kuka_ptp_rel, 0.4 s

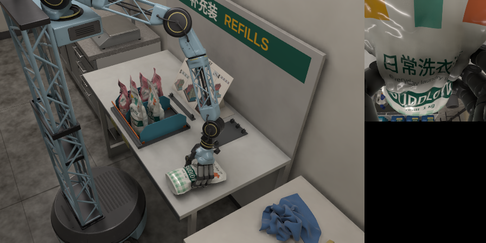R joints 43 99 -28 65 22 35 33, 307 -606 36, -38 -1 -93, -9 -99 5, 78, tips 0 -52 176, 30 56 178, 0 49 178, -30 46 178. Torso joints 989. Camera -361 -1431 1301, 44 61 -66, 81 -59 0

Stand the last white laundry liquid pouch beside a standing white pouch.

GRIP(59.5)
SET_thumb({thumb_x 0.0, thumb_y -11.1, thumb_z 1.9})
SET_index({index_x 0.0, index_y 2.3, index_z 0.1})
SET_middle({middle_x 0.0, middle_y 2.3, middle_z 1.5})
SET_ring({ring_x 0.0, ring_y 2.5, ring_z 1.0})
